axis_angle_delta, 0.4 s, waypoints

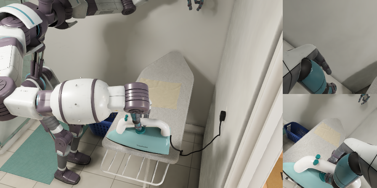R 719 -411 1089, 1 1 -100, 1 100 1, 6, tips 22 44 151, 32 71 153, 6 71 153. L 808 600 1282, 0 0 -100, -100 0 0, 15, tips 21 -33 153, 23 -82 154, 8 -54 93. Camera 911 -1093 1755, -22 78 -59, 96 27 1

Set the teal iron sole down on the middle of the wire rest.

right position: -0.1 -4.0 -6.8; rotation: -0.97 0.18 -0.13 0.4; gripper: 0.0; thumb: 0.5 2.5 -1.0; index: -0.3 -2.1 -0.9; middle: 0.0 -0.9 -0.4
left position: -0.2 0.1 0.0; rotation: 0.82 0.55 0.18 0.3; gripper: 1.5; thumb: 0.0 0.1 0.0; index: 0.0 -0.1 0.0; middle: 0.0 0.0 0.0
